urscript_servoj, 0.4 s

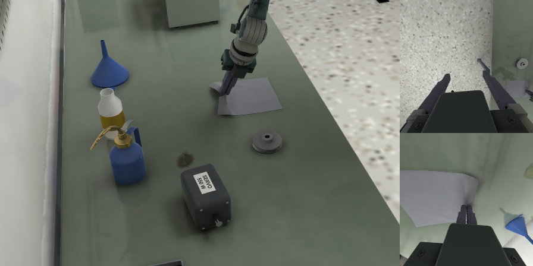R joints -39 17 21 79 9 -61 -12, -50 -433 36, -32 -26 -91, -3 -96 29, 2. L joints 67 8 -85 108 69 -98 97, 241 -13 294, 0 0 -100, 0 -100 0, 80. Torso joints 792. Camera 1156 -660 897, -77 9 -63, 18 98 -7
servoj([-0.6827, 0.3013, 0.3726, 1.3722, 0.1564, -1.0692, -0.2007]) # right
rq_move(248) # right
servoj([1.1743, 0.1475, -1.4848, 1.8784, 1.2012, -1.7077, 1.6878]) # left
rq_move(0) # left
set_torso([0.792])

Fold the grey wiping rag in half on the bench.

servoj([-0.6965, 0.2181, 0.3444, 1.4432, -0.0463, -1.0836, -0.0652]) # right
rq_move(241) # right
servoj([1.1739, 0.1498, -1.4852, 1.8804, 1.2012, -1.7080, 1.6879]) # left
